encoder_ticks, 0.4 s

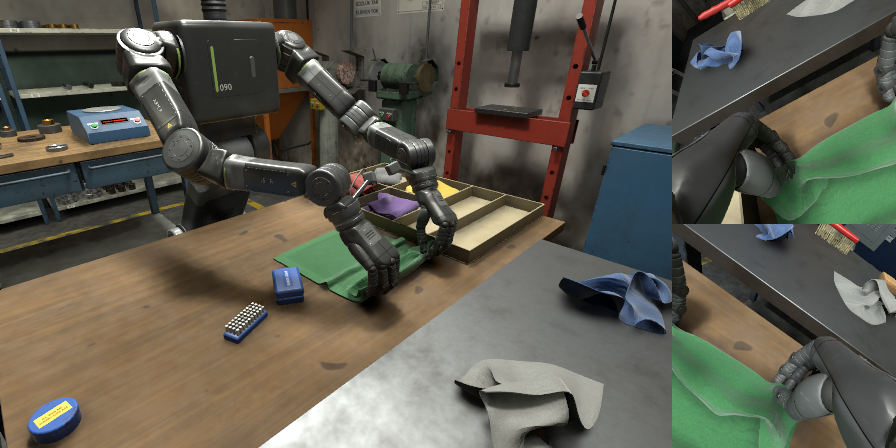R joints 52 8 -44 48 33 -56 26, 644 -89 840, -10 16 -98, 99 6 -9, 0, tips 17 44 122, 21 60 126, 4 57 125, -12 54 121, -28 55 109. L joints 52 10 -47 50 36 -54 29, 641 85 841, -9 -21 -97, -100 5 9, 0, tips 16 -42 123, 20 -58 126, 4 -55 125, -12 -50 121, -27 -52 109. Torso joints 370. Base. Camera 1051 -616 1272, -64 64 -42, 71 70 -2
2644,2141,1549,2596,2423,1413,2348,0,17,44,122,21,60,126,4,57,125,-12,54,121,-28,55,109,2645,2161,1515,2615,2462,1431,2380,0,16,-42,123,20,-58,126,4,-55,125,-12,-50,121,-27,-52,109,370,0,0,2048

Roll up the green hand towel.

2554,2208,1545,2794,2312,1460,2449,0,17,52,119,20,50,123,5,53,123,-12,52,121,-28,54,109,2569,2230,1495,2802,2341,1482,2492,0,16,-52,119,20,-46,122,4,-50,123,-12,-50,121,-28,-51,109,371,0,0,2048
